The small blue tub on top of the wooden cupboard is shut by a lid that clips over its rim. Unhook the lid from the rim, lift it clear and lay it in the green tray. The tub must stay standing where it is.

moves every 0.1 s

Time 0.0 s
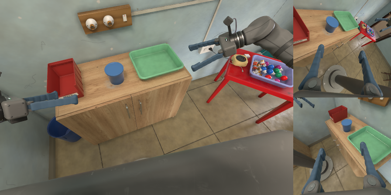C558 R550606373417555508509499600124e637572291 L423605318553559561585463463124e366603207

hold
R493502501500501499500 L501503503501500500500
R482504504499503499500 L503508509503499501500
R467508507499506497500 L505515518505498502500
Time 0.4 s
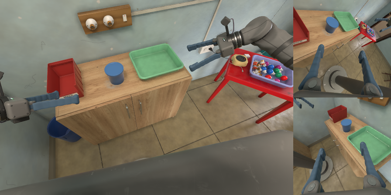C558 R546606374417556509510500599124e636572292 L424606320552559562585464462124e366603208

R453511510498508496500 L507522526507497502500
R443513512498510495500 L509527532509497503500
R437514513498511495500 L510531537511496503500
R435514514498512495500 L510533539512496504500
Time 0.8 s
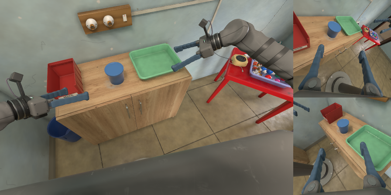C558 R528611377422560516521502598124e630578299 L426615330548554569588470462124e370610211

R434514513498512494500 L511534540512496504500
R434515514498512494500 L511534540512496504500
R434515514498512494500 L512534540512496504500
R434515514498512494500 L511534541512496504500
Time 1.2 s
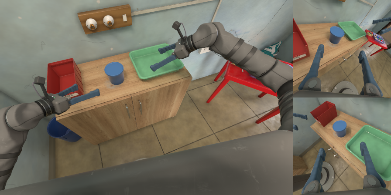C558 R507616382429566523533503594124e618585311 L430626343543546577590479462124e380621215

R434515513498512494500 L511535540512496504500
R434515513498512494500 L511535540512495504500
R435516513498512494500 L511534539512495503500
R435516514498512494500 L511534539512495503500
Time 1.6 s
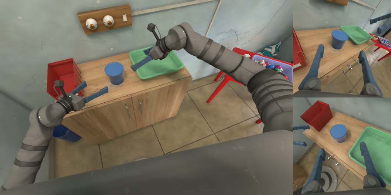C558 R486621386436571530545503589124e600589323 L433637356538537585592487464124e392630220

R435516514498512494500 L511533539511496503500
R437517514498512494500 L511533538511496504500
R438518513498512494500 L510532536510496504500
R442521514498511494500 L509531534509496503500
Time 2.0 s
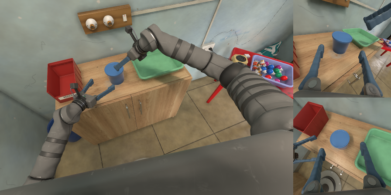C558 R465626391445576535557502582124e578590331 L437647369533528590594495467124e403635227

R447524515498511494500e434497512 L509530532508497503500
R458527514499510495500e446491510 L508526527507497502500
R471526513499508496500e462488508 L506520521505498502500
R485521509500505497500e478490505 L503513514
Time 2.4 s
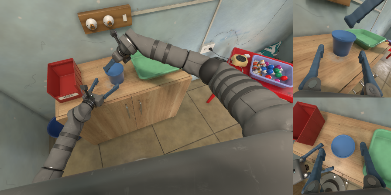C558 R451634395453579539565501576124e559588335 L440655377530521593595500469124e407636234

L501507508
hold
R500502501
hold
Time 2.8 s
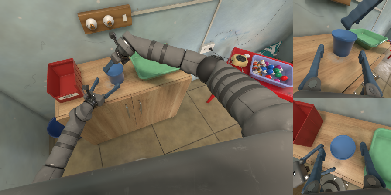C558 R450637396455580540566500575124e556587336 L440657379530521593595500469124e407636236

hold
R499507502 L503503508
R497513503 L507506516
R495518504 L512510527
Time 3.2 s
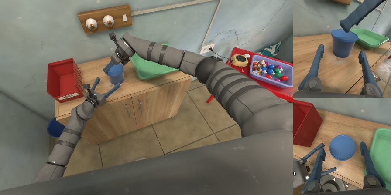C558 R450639397455580540566500575124e555588335 L441658382530521593595500469124e408636238

R493519504 L514513533
R493517505 L514512536
R494515505 L513511535500500500500
R494512505 L512508533
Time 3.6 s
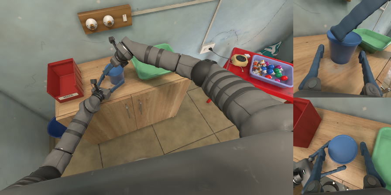C558 R448645398455580540566500575124e552590334 L446662393530521593595500469124e410635250

R495510505 L510508531
R495510505 L509506528
R495509505 L507506524
L505504516
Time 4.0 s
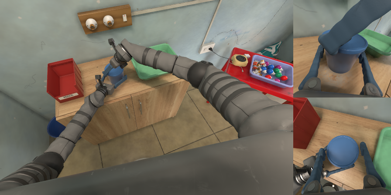C558 R446648400455580540566500575124e549591333 L448664402530521593595500469124e410631261

R498503502
hold
hold
hold
R500500500500500500476 L499500500500500500461
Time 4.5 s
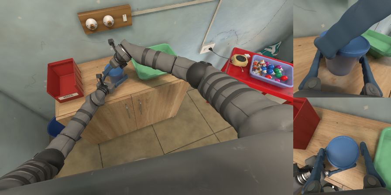C558 R446648400455580540566500575124e548591333 L449664403530521593595500469124e411630264

hold
hold
hold
hold
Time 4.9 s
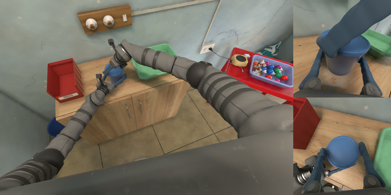C558 R446648400455580540566500575117e548591333 L449664403530521593595500469111e410630264

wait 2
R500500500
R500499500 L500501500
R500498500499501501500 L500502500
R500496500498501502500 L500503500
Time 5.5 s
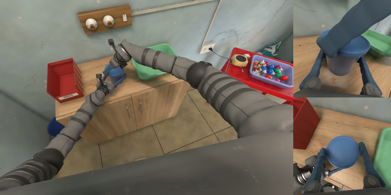C558 R446648400455580540566500575117e548591333 L449664403530521593595500469104e410630264

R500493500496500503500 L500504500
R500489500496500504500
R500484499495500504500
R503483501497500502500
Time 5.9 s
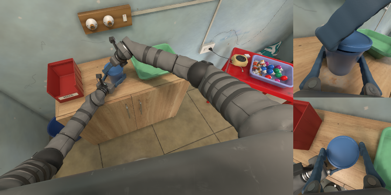C558 R446645400452580537566505575117e549591334 L449664404530521593595500469104e410630264

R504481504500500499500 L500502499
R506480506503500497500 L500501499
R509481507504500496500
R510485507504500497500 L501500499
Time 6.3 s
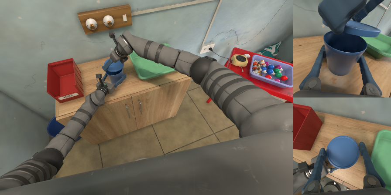C558 R447639402453580538566503575118e551587335 L449664403530521593595500469104e410630264

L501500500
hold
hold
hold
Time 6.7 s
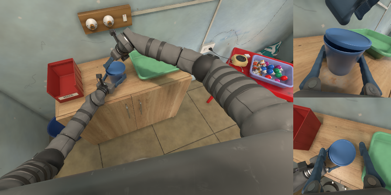C558 R449637403454580540566500575118e552586336 L449664403530521593595500469104e410630264

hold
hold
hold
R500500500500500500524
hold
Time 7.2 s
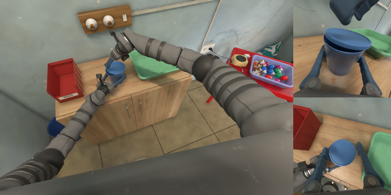C558 R449637403454580540566500575100e552586336 L449664403530521593595500469104e410630264

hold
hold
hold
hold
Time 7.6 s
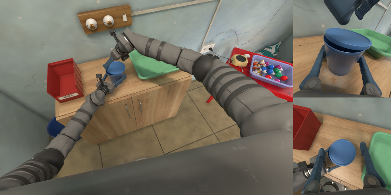C558 R449637403455580540566500575124e552586336 L449664403530521593595500469104e410630264

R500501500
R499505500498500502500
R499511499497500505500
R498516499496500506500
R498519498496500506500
